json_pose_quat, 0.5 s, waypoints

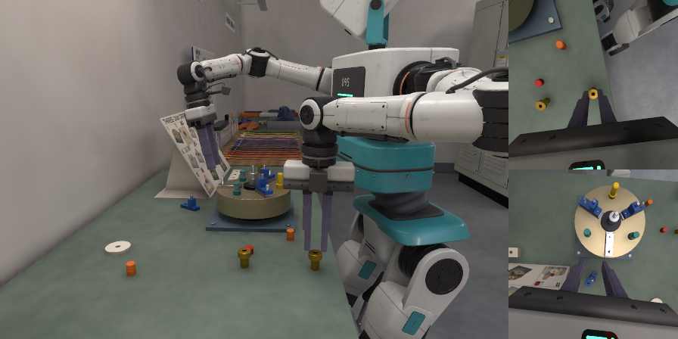R 494 -117 964, -20 6 -98, 31 95 -1, 42. L 303 264 876, 0 -1 -100, -95 31 0, 21. Base. Camera 509 881 1192, -13 -96 -24, -99 14 -1
{"right": {"position": [0.494, -0.117, 0.964], "rotation": [0.102, -0.155, -0.983, -0.013], "gripper": 0.042}, "left": {"position": [0.303, 0.264, 0.876], "rotation": [0.001, 0.586, -0.810, 0.003], "gripper": 0.021}, "base": [0.000, 0.000, 0.000]}

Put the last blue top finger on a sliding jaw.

{"right": {"position": [0.565, -0.133, 0.891], "rotation": [0.002, -0.374, -0.927, -0.001]}, "left": {"position": [0.303, 0.264, 0.877]}}
